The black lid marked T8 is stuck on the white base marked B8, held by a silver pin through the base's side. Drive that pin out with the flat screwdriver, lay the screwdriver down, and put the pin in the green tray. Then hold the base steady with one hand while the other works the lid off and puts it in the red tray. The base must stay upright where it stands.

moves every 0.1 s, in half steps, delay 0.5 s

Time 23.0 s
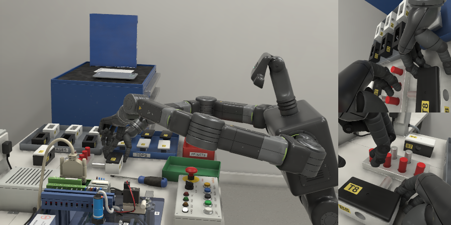C515 R456651630496585447400493497044t515519624i521578626m504577625r488570622l472585610e547614703 L449632613467594494545510411036t515479624i524428625m506428625r490460566l479461560e529594540

L492532500
L499516499
Rt504538487
hold
hold
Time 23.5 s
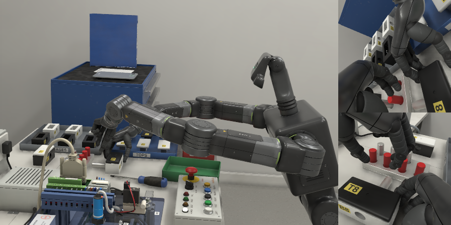C515 R456651630496585447400493497044t515519624i521578626m504577625r488570622l472585610e547614703 L442637618464593500519508402036t515479624i524428625m506428625r490460566l479461560e527603556

L504498496
hold
L506498494
hold
hold
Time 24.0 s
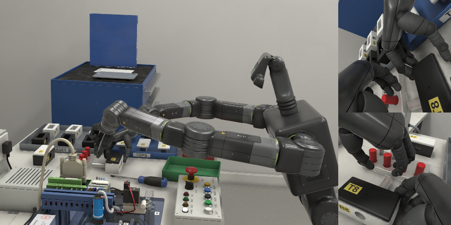C515 R456651630496585447400493497044t515519624i521578626m504577625r488570622l472585610e547614703 L440640618463593500518507402036t515479624i524428625m506428625r490460566l479461560e527604557

hold
L501514499
L499530499501498501500
L500542500
L501540499500498500500
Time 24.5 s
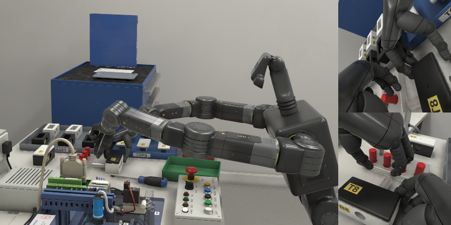C515 R456651630496585447400493497044t515519624i521578626m504577625r488570622l472585610e547614703 L440640618463593500518507402036t515479624i524428625m506428625r490460566l479461560e527604556

L501538499
L503532497
L504518499
hold
L504498499
